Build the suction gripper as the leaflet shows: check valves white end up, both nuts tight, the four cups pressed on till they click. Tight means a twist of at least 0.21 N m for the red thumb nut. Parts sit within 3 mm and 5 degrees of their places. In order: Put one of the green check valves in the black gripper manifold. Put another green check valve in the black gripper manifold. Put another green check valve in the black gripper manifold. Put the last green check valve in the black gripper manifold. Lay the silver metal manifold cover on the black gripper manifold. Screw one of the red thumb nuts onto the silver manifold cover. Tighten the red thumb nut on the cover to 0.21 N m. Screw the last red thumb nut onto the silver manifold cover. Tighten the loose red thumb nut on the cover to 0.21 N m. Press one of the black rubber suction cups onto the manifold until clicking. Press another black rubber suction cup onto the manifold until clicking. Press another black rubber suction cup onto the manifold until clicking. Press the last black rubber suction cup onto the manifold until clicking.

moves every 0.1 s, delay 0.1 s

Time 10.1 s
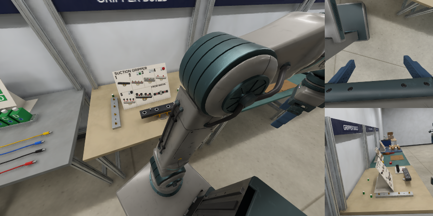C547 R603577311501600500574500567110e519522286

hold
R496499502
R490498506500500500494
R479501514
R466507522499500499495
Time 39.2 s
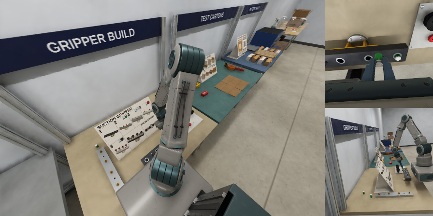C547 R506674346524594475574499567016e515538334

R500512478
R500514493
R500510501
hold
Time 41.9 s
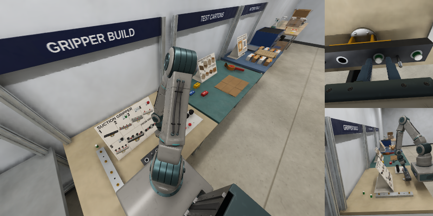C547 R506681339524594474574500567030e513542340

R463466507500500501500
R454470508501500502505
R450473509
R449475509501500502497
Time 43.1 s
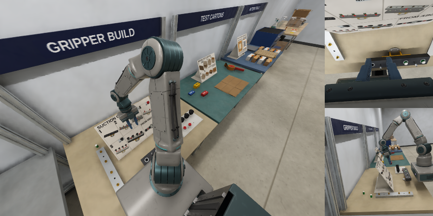C547 R448646350519596479574500567037e494534328

R449478509501500502500
R448482509e478513515
R446487510502500502500e474518519
R445493511
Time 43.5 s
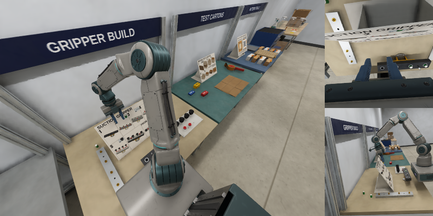C547 R426637354518596480574500567035e485539334

R445502512502500502500
R445510512502500502504
R448518512
R451525511502500501497
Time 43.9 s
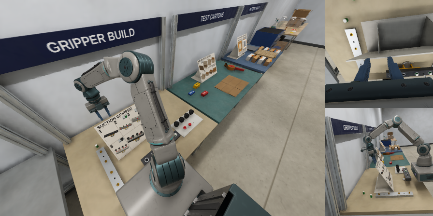C547 R403638359516597483574500567039e469550342

R454532511502500502500
R456536510502500502500
R458539510502500502500e465542510
R461542509502500502500
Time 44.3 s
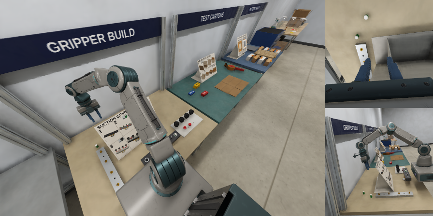C547 R387649362515598484574500567036e457562345

R466546509
R472549508502500502500
R480552506
R488555504
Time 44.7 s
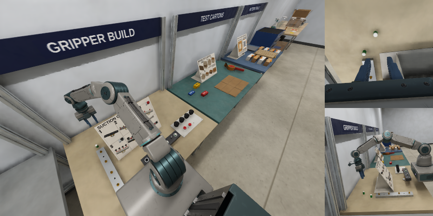C547 R372668366513598486574500567036e443581347

R495555502
R498552501
R501540501e495526504
R501527500e498519504
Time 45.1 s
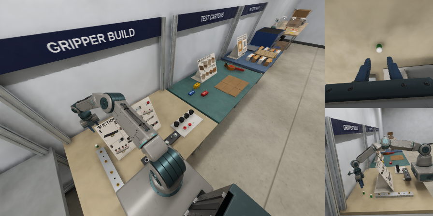C547 R369690367513598487574500567036e437596347

R500512500
hold
hold
R501500500
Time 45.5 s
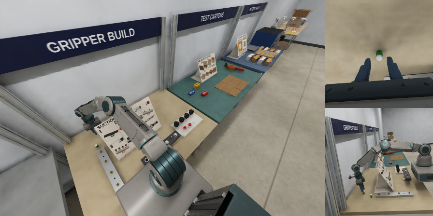C547 R369697367512598487574500567036e437601348

R501501500
R501506500
R501511501
R501513500
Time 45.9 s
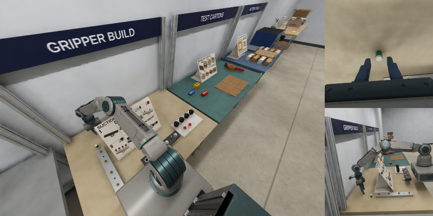C547 R369699367512598487574500567036e436602348

R500511500
R500506500
R500502500
hold
